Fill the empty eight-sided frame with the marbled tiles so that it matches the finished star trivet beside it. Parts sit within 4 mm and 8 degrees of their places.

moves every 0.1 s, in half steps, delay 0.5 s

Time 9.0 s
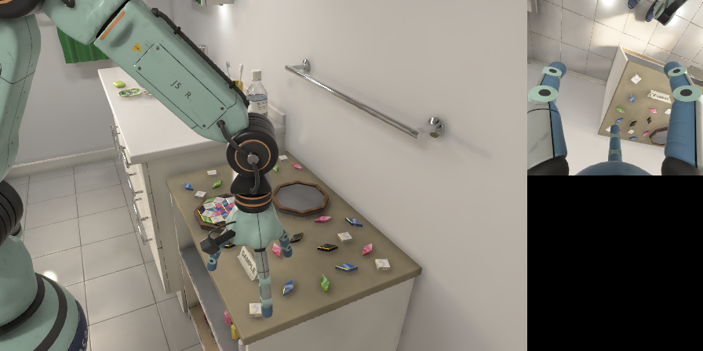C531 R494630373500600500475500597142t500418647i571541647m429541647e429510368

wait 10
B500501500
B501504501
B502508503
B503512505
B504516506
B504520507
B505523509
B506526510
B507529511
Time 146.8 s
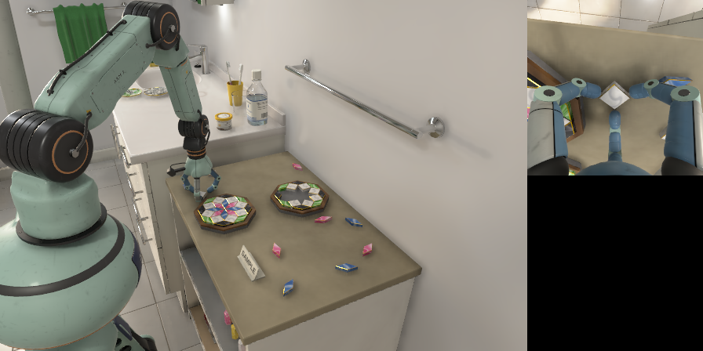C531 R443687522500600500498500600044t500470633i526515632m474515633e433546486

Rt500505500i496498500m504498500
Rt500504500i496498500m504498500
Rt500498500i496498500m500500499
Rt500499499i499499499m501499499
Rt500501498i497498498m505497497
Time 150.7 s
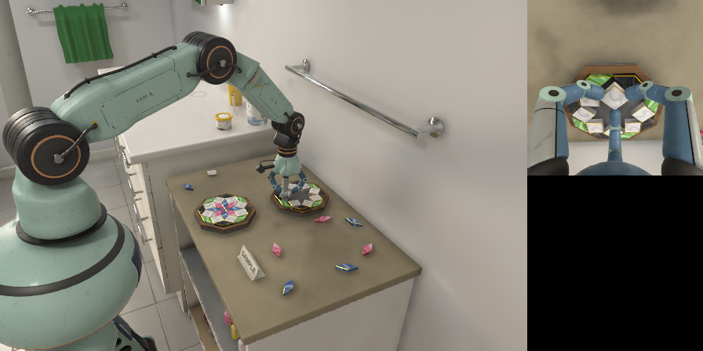C531 R514680512500600500513500599033t500475632i521512632m478512633e466560468

R500504500
R499506501
R499506501
R497504497
R497502494
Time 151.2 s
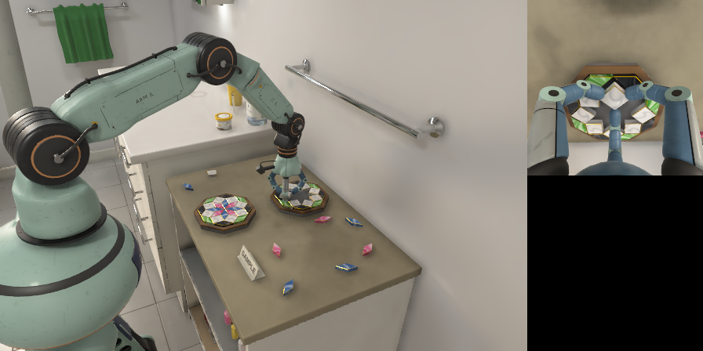C531 R514680512500600500511500599033t500475632i521512632m478512633e466560468

R495500493
R495500493
hold
hold
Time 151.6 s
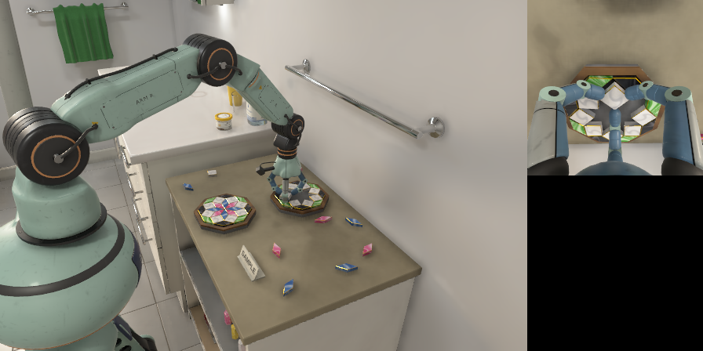C531 R514681511500600500511500599033t500475632i521512632m478512633e466561468

hold
Rt500502499i497499499m503499499
Rt500501500i499500500m501500500
R499500499t500498500i502501500m498501500
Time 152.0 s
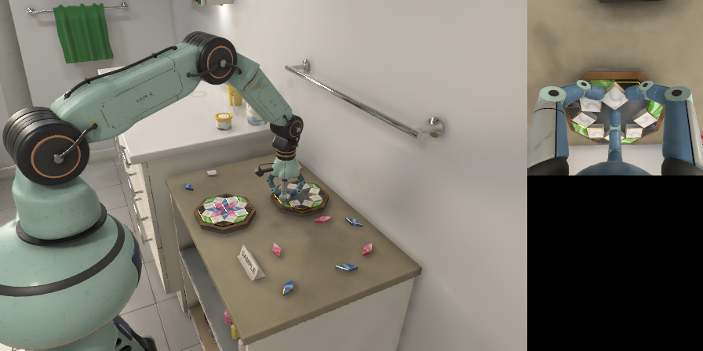C531 R513682510500600500511500599033t500475632i521512632m478512633e466560467

R499498499t500495500i505503500m496502500
R499494501
R495488506500502500500t500496500i504502500m497502500
R478480515500504500500
R459476528500508500500
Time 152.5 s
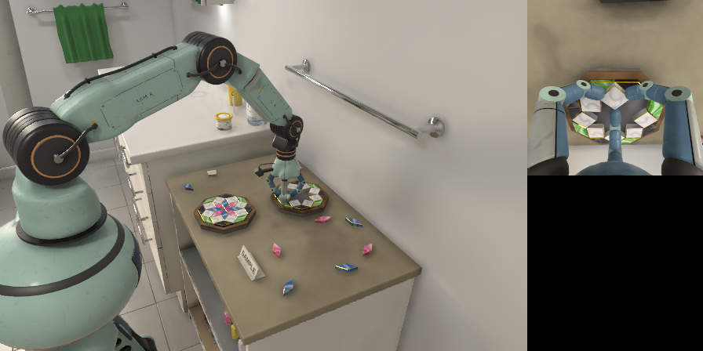C531 R513681510500600500511500599032t500476632i520512632m479512633e466559467

R436480544500512500500
R417486557500516500500
R406490566500520500500
R402494573501520501500
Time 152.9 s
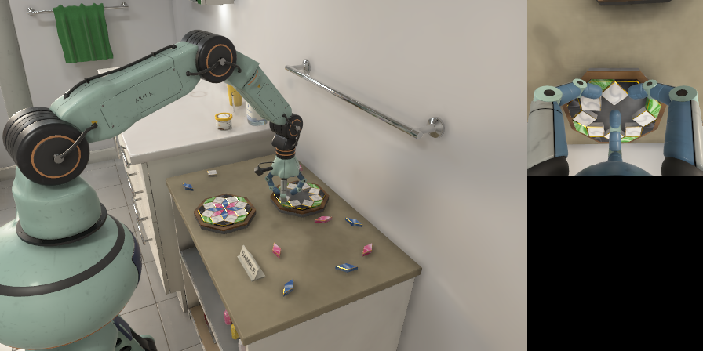C531 R512680511500600500512500599042t500470632i525514632m475515633e465557468

R398498575501520501500
R396500573499520501500
R395502575499520501500
R398504575501520501500
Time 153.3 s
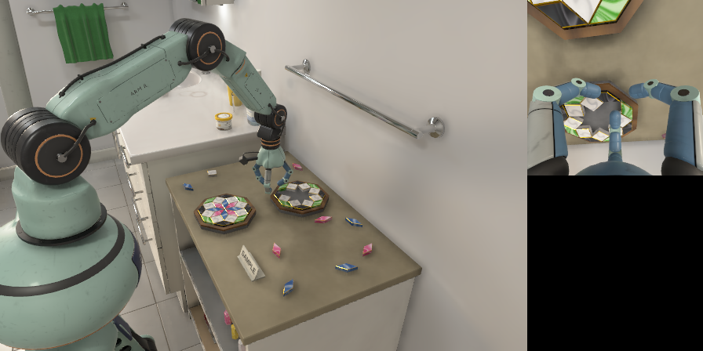C531 R497676521501600500522500598044t500470632i526515632m474515633e455552475

R403512574501520501500
R412520571501518501500
R428528556501514501500
R448530537500510500500
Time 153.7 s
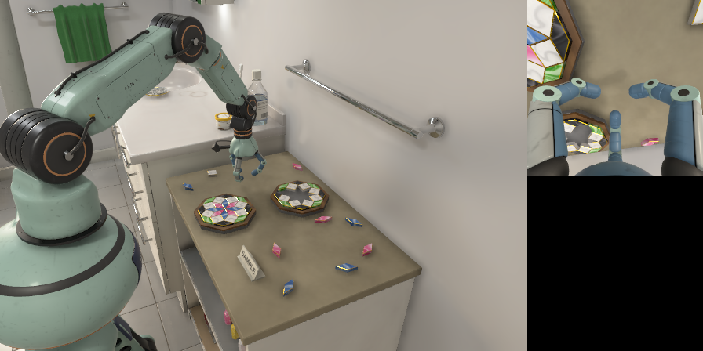C531 R474675538500600499537501593044t500470632i526515632m474515633e442553484

R471526520
R489518506503502500500
R497508500
R499504499
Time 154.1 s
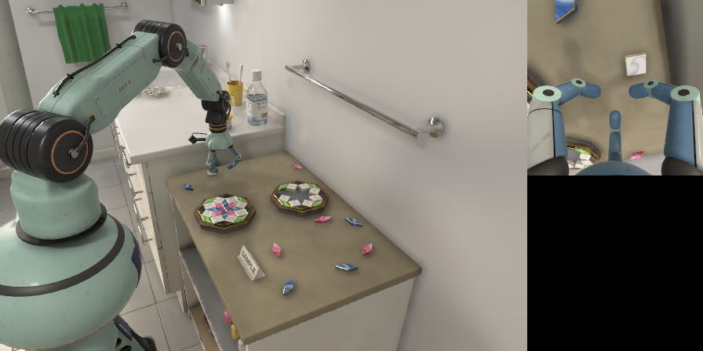C531 R453678553500600500550500587044t500470632i526515632m474515633e431560492

hold
hold
hold
R501506501500502500500
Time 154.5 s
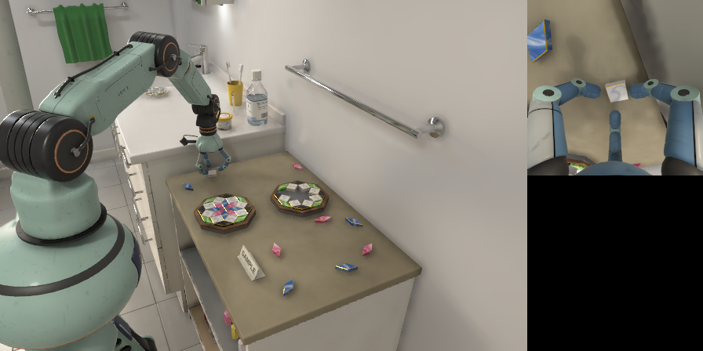C531 R448683557500600500553500585044t500470632i526515632m474515633e429564494

R500512503
R499516501
R499514499
R500510500
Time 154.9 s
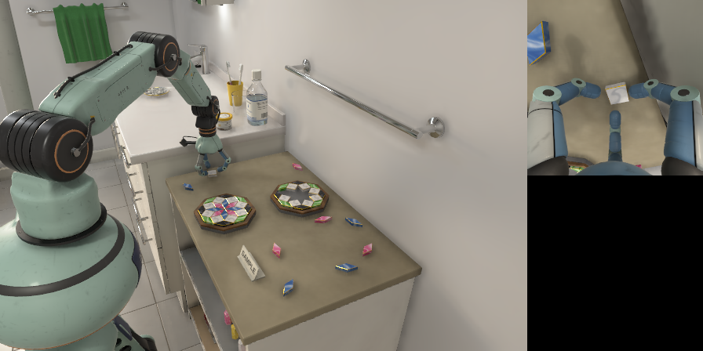C531 R447684557500600500553500585044t500470632i526515632m474515633e429564494

hold
R500502500
Rt500503500i496498500m504497500
hold
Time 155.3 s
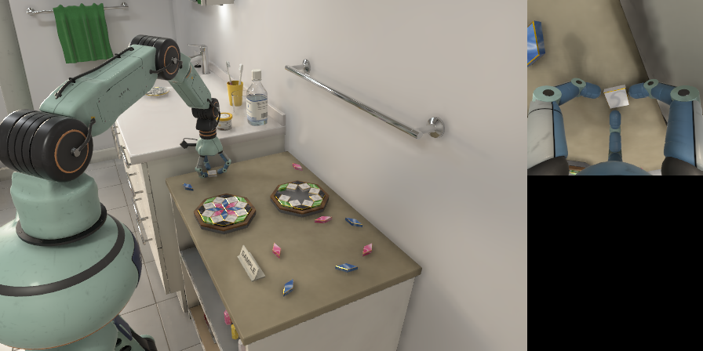C531 R447687557500600500554500584044t500470632i526515632m474515633e429566494

Rt500505500i496498500m505497500
Rt500505500i496498500m505498500
Ri496498500m505498500
Rt500500499i498499499m502499498
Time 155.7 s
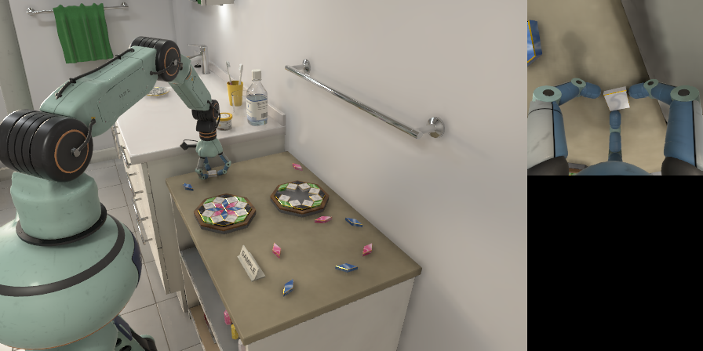C531 R447687557500600500554500584043t500470632i525514632m475515633e429567494

Rt500501498i496497497m504497496
Rt500504497i493496495m507495495
hold
Rt500505498
hold
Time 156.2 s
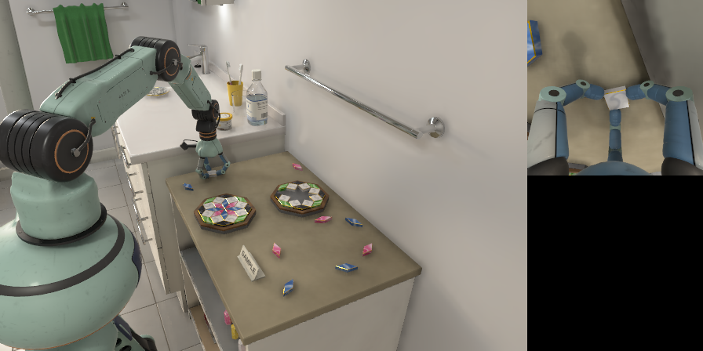C531 R447687557500600500554500584033t500475633i521513633m479512634e429567494

hold
R501492501i493496496
R503482500
R508470494
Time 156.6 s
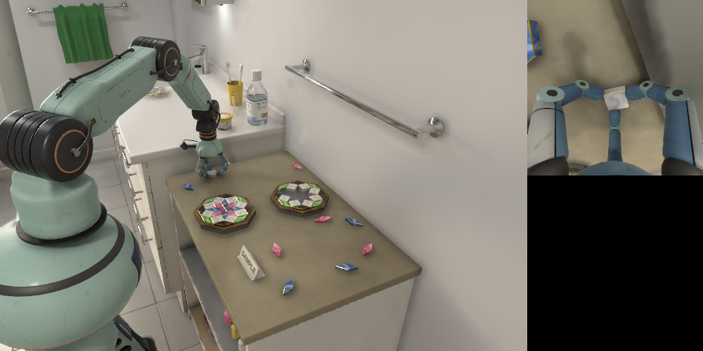C531 R447687557500600500554500584033t500474632i521512632m479511632e429567494

R518462486
R543464474499496501500
R569468463499492501500
R594476450500492500500
R606486439499490499500
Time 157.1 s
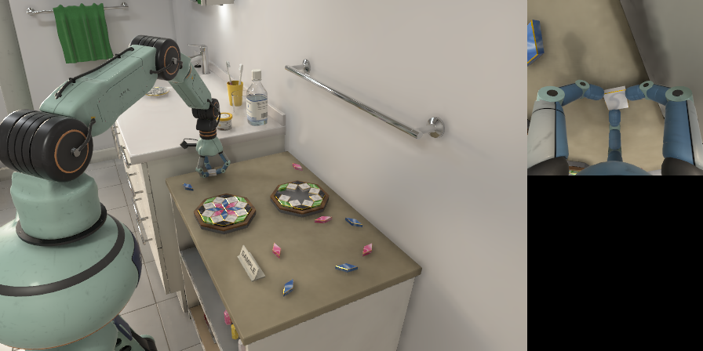C531 R448685557500600500554499584033t500474632i521512632m479511632e430564494

R610494435499490499500
R610498435500490500500
R611496433500490500500
R614496430499488499500
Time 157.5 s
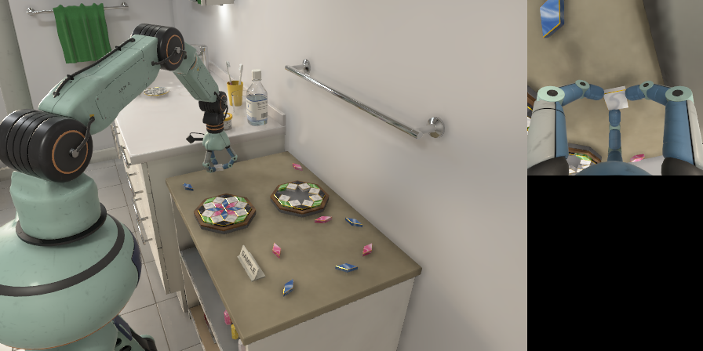C531 R460677550500600500551500586033t500474632i521512632m479511632e438556488

R609500439499488499500
R598504448500490500500
R580510459500494500500
R556516467499496499500
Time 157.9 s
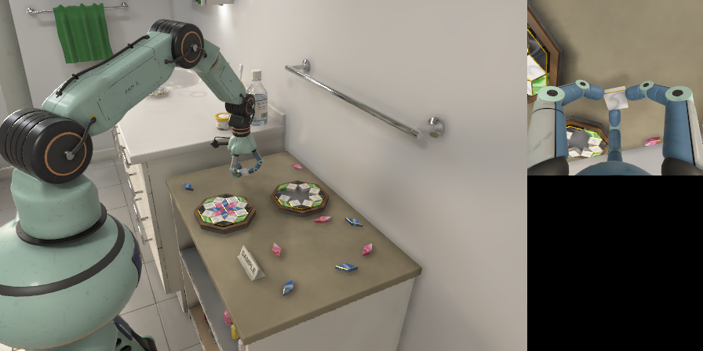C531 R484676536500600500544500590033t500474632i521512632m479511632e451555480

R530514481
R511510491
R503506497
R499506499
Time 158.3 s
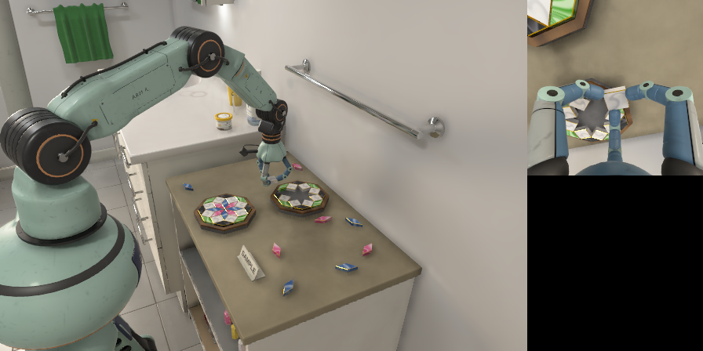C531 R507676523499600500537500593033t500474632i521512632m479511632e462560472

hold
hold
hold
R499502501500496500500i494495496m507497497
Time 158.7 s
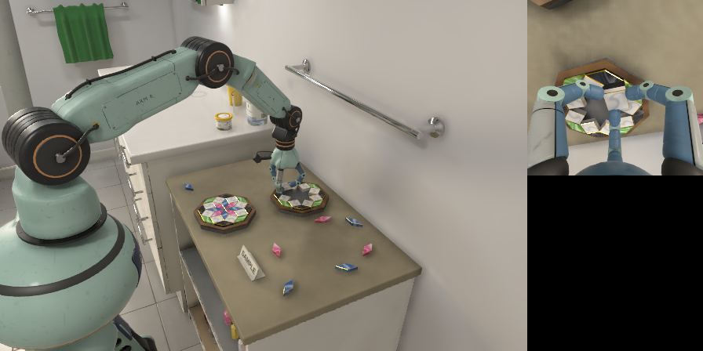C531 R513679520500600500535500594033t500474632i521512632m479511632e464563471

R496504502
R496508502500498500500
R497508503
R499508501t500503499i495497497m504498498
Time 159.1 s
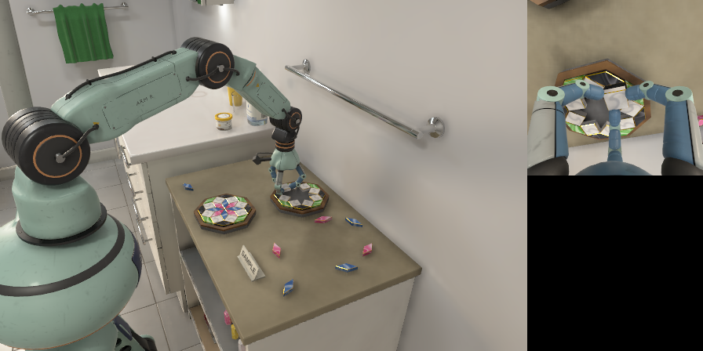C531 R513679520500600500535500594033t500474632i521512632m479511632e464563471

R500508500
R500506500m504497498
R497506500
Rt500504498i494496497m506496497
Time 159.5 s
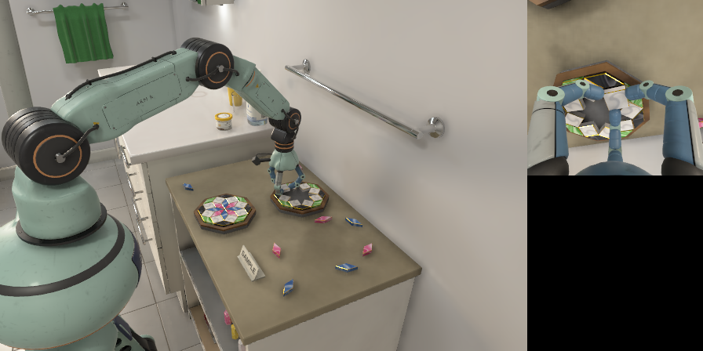C531 R512680520500600500533500594033t500474632i521511632m480512632e464564471

Rt500505498i493495497
hold
hold
R499496499
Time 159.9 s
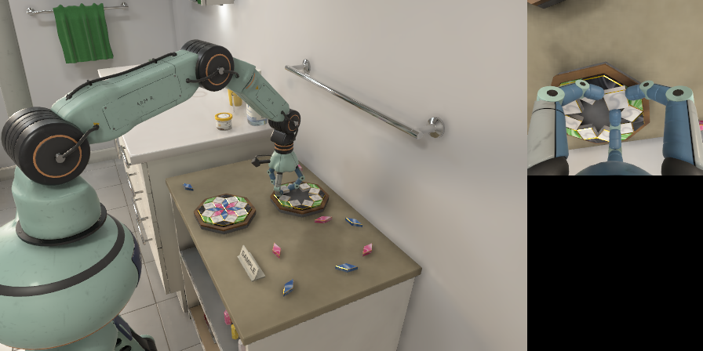C531 R512681520500600500533500594033t500474632i521512632m479512632e464565472

R500490500500498500500
R506490500500490500500
R510496498500480500500t500503499i496497497m504497498
R513500498500476500500
R513500498500476500500
R510500495500474500500
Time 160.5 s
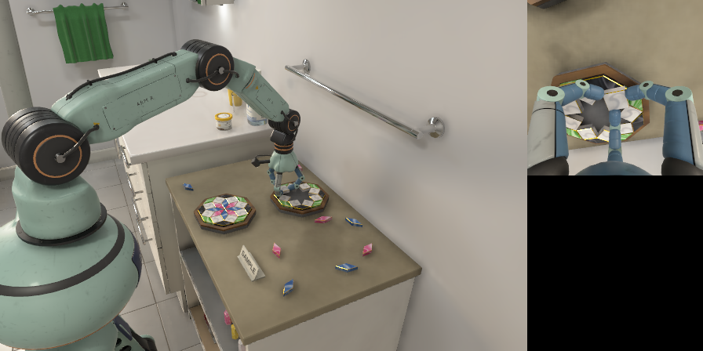C531 R512681520500600500533500594033t500474632i521512632m479512632e464564471

R507500495500474500500
R504500498500476500500
R503500500500478500500
R501504499500486500500
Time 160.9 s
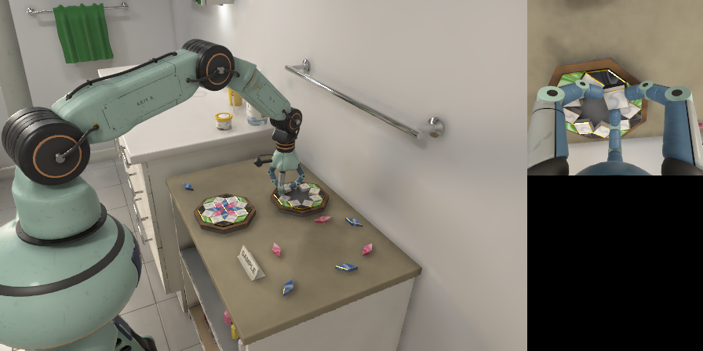C531 R514680520500600500519500598032t500474632i521511632m480511632e465565471

R501508499
R500508500
R499508499500504500500
R497506500500516500500
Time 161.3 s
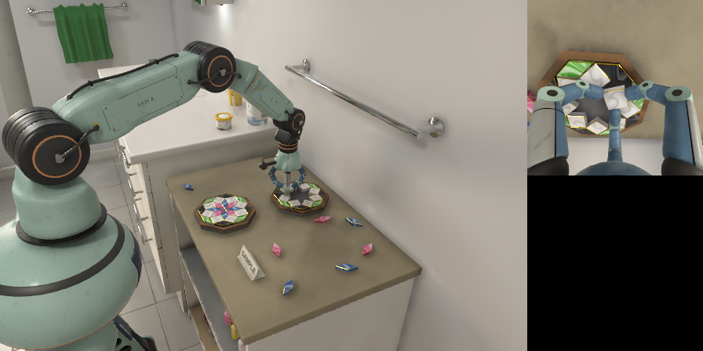C531 R515680519500600500500500600032t500474632i521511632m479511632e465565470

R496502502500530500500
R494500503500534500500
R494500503500536500500
R493500502500536500500t500504498i497497498m503497498
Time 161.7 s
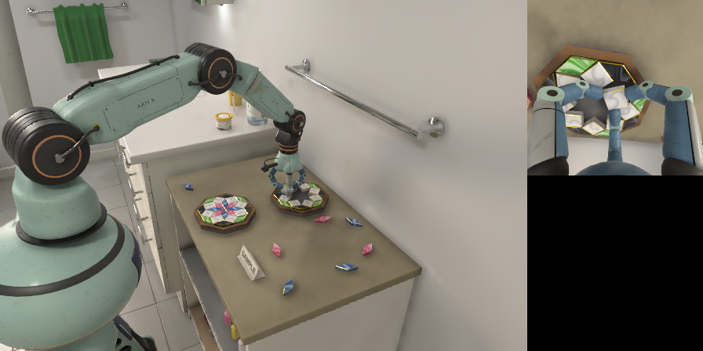C531 R515681519500600500496500600032t500474632i521511632m479511632e466567471

R490500502500534500500i496497498m504496498
R490500502500520500500t500505497m504496497
R492500503500506500500i495496497m505495497
R493498502
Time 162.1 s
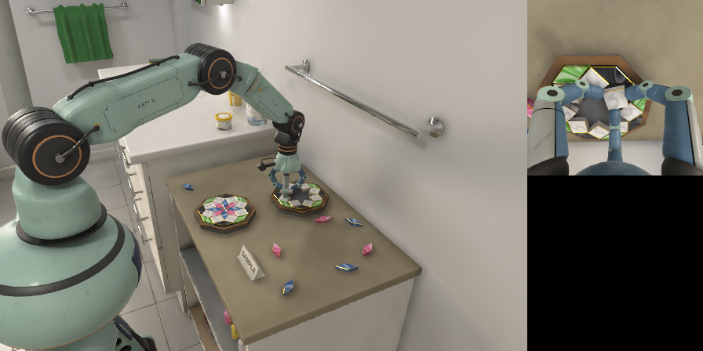C531 R514682519500600500518500598032t500474632i521511632m479511632e465567471

R494498500
R497500500
Rm506495496
hold
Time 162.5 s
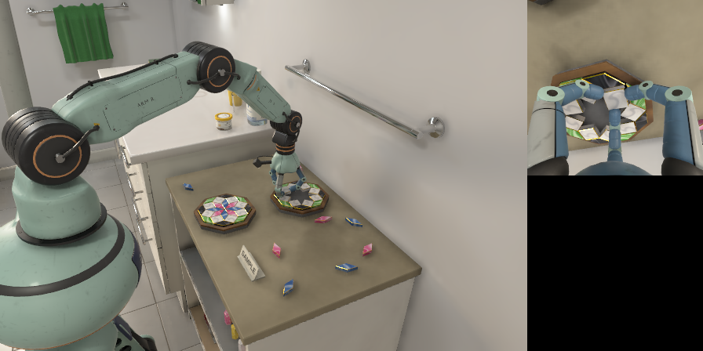C531 R513682520500600500537500593032t500474632i521511632m479511632e464565471

hold
Rt500503498i497498498m503497498
R497500500t500499500i499500500m501500500
Rt500498500i502501500m498501500
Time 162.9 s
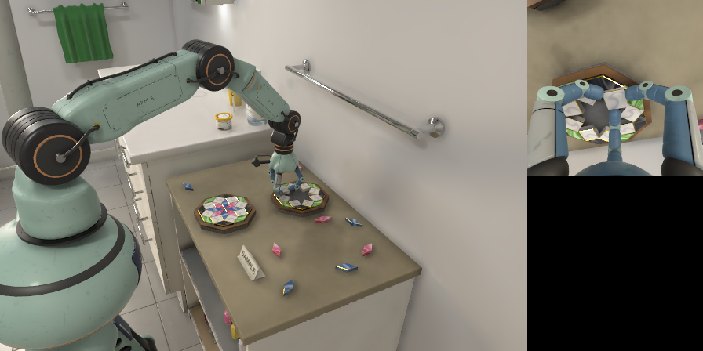C531 R512682520500600500537500593032t500474632i520511632m479511633e464565472

R500498500t500495500i504502500m497502500
R500494500t500497500
R504490498500498500500t500502500i500500501m501500499
R514484488500490500500t500506499i496498499m505498498
R525482472500480500500t500501501i498499501m502499500
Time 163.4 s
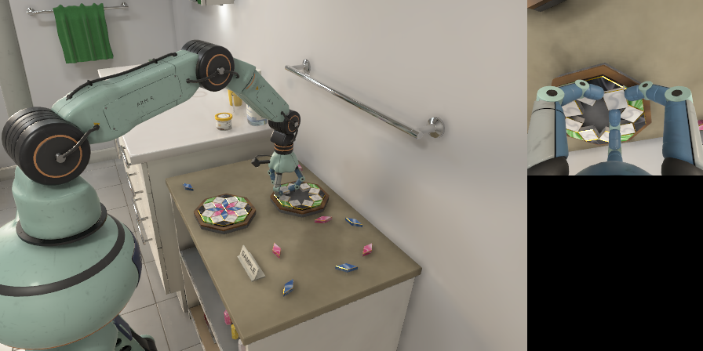C531 R512682520500600500537500593034t500473632i520511632m478512633e464565472

R543486453500468500500t500501500i499500500m501500500
R558490436500456500500t500503499i497499499m503499499
R568496424500446500500t500502500i501501500m499500500
R572504420500440500500
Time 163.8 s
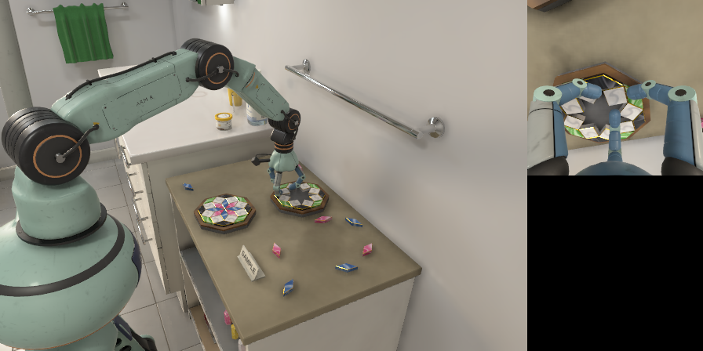C531 R513679519500600500533500594035t500473632i522512632m478513632e465563471

R571510424500442500500t500499501i502501501m498501501
R566514433500448500500
R550520448499460499500
R535520464499472499500
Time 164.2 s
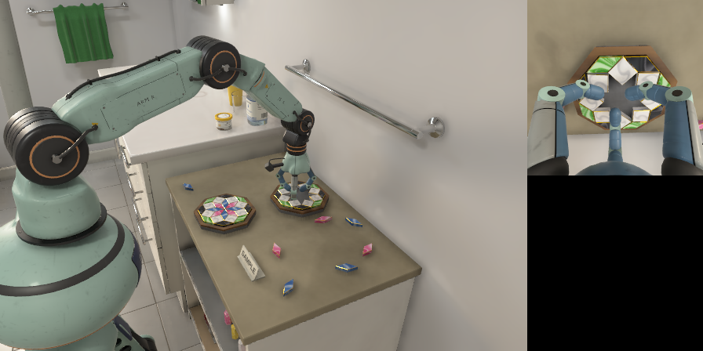C531 R525677506500600500502500600030t500476632i520512632m480512631e471562463

R517516481499486499500
R507512490500496500500
R503508497
R501504499
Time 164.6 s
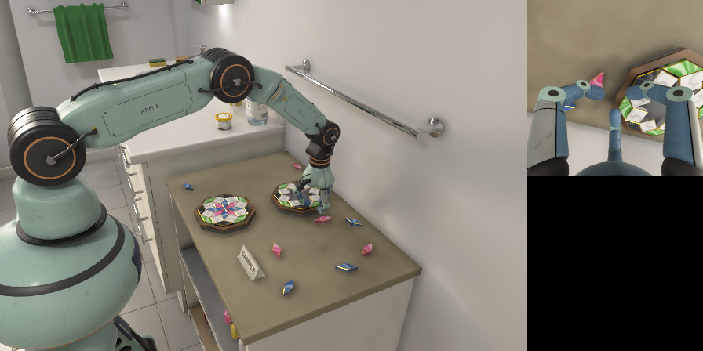C531 R539680491500600500464500593034t500475633i522513632m478512632e478568455

hold
hold
R500508500
R500514500500502500500
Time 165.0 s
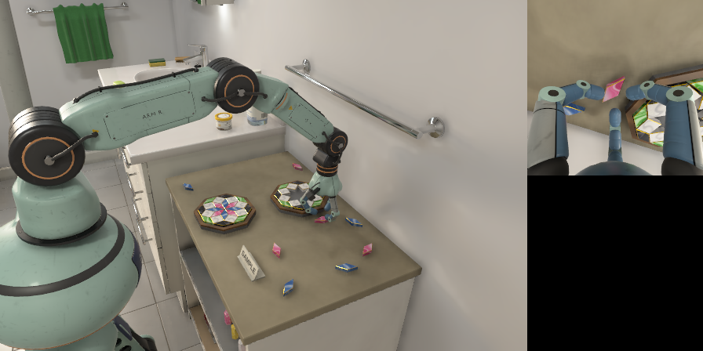C531 R541683489499600500458500591034t500475633i522513632m478512632e479571453

R500518500
R501516501
R501512501
R500506500
R499504499
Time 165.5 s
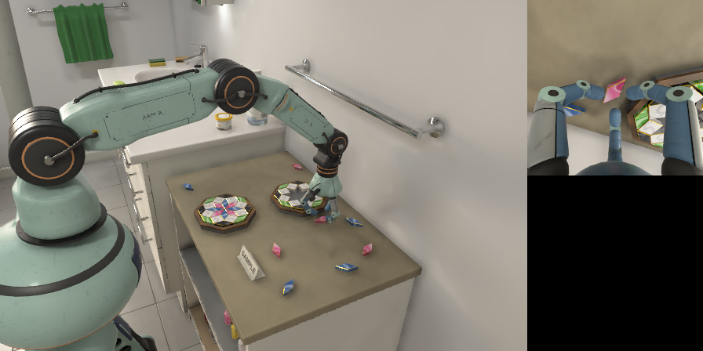C531 R541684488500600500458500591034t500475633i522513632m478512632e480572453

hold
hold
Rt500506500i496497500m504498500
hold
